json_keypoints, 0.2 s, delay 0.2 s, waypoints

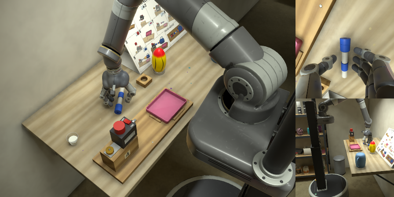R 585 -77 39, -2 1 -100, 90 43 -1, 48, tips 0 -37 176, 30 35 178, 0 35 178, -30 35 178. Base. Camera 2 567 1056, 36 -53 -77, -85 -52 -3
{"arm": {"points": [586.9, -78.5, 159.1, 554.3, -92.1, 39.5, 615.8, -62.8, 38.8], "thumb": [0.0, -36.6, 176.0], "index": [30.3, 34.8, 178.3], "middle": [0.0, 34.8, 178.3], "ring": [-30.3, 34.9, 178.3]}, "base": [0.0, 0.0, 0.000]}

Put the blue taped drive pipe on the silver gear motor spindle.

{"arm": {"points": [588.8, -81.1, 144.9, 555.9, -93.2, 25.1, 618.1, -63.6, 24.8], "thumb": [0.0, -37.1, 176.1], "index": [30.3, 34.9, 178.4], "middle": [0.0, 35.1, 178.6], "ring": [-30.3, 35.0, 178.5]}}
